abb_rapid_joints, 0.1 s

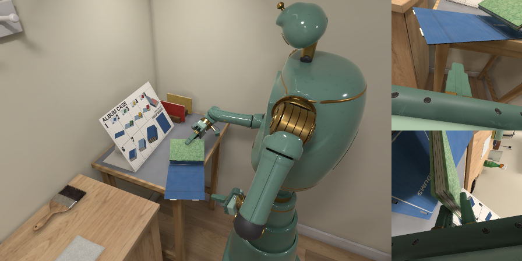R joints 10 3 -7 86 86 -73 15, 470 -49 919, 38 83 -41, -19 50 84, 14. L joints 15 36 -102 94 -43 -92 -31, 264 143 816, 94 -16 -31, -17 -99 1, 0. Torso joints 449. Base. Camera 83 887 1733, 28 -76 -59, -93 -36 1
T_ROB_R: MoveAbsJ [9.6,3.4,-7.5,86.0,85.6,-73.3,14.6], vmax, fine, tool0;
T_ROB_R: g_MoveTo 13.8;
T_ROB_L: MoveAbsJ [14.9,35.7,-101.5,93.6,-43.2,-91.7,-31.2], vmax, fine, tool0;
T_ROB_L: g_MoveTo 0.0;
Set_torso [448.5];
Set_base [0.0,0.0,0.0];

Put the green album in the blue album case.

T_ROB_R: MoveAbsJ [9.6,3.1,-7.3,84.5,85.8,-72.7,13.1], vmax, fine, tool0;
T_ROB_R: g_MoveTo 0.3;
T_ROB_L: MoveAbsJ [14.9,35.7,-101.5,93.6,-43.2,-91.7,-31.1], vmax, fine, tool0;
